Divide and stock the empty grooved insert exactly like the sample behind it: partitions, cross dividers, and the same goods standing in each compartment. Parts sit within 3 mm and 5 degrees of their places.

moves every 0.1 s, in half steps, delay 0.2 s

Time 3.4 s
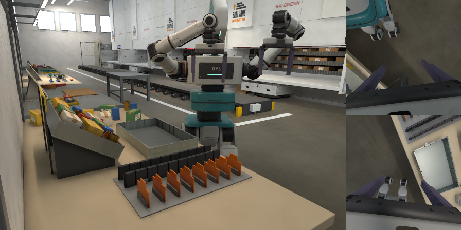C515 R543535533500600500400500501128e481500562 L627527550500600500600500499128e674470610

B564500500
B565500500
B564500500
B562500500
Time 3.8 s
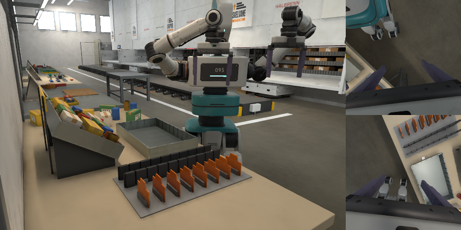C515 R542535505500600500400500501128e481500536 L627527522500600500600500499128e674470584

B558500500
B552500500
B544500500
B534500500
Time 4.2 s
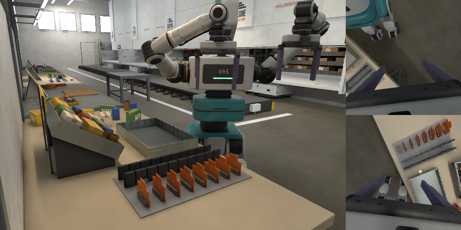C515 R542535478500600500400500501128e481500508 L627528495500600500600500499128e673470556

B524500500
R500498504 B514500500
B505500499
B500500494
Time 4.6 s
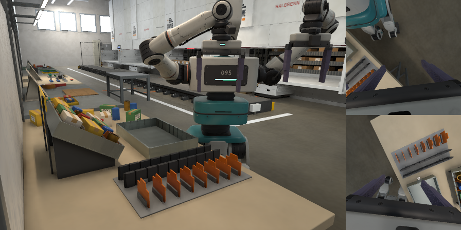C515 R542535464500600500400500501128e480501492 L627528481500600500600500499128e673470540

B499500485
B500500476
B501500468
R497500499 L499500498 B502500460
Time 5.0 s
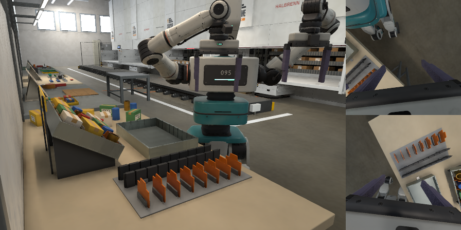C515 R539535465500600500400500504128e479500493 L624527479500600500600500496128e673470537

B502500452
B502500445
B502500440
R498500501 L498500501 B502500434
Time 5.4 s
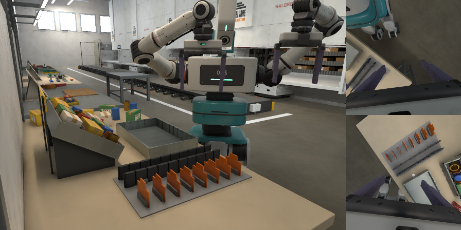C515 R525535468500600500402500518128e470500503 L611527471500600500598500483128e667470523

B502500429
B502500426
B502500423
L500500500 B502500421
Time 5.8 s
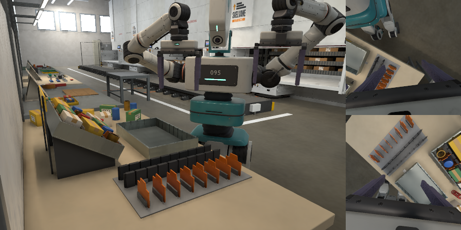C515 R504535478500600500407500538128e457501523 L589527463500600500593500463128e655470503

B502500420
B502500420
B502499421
B502499422
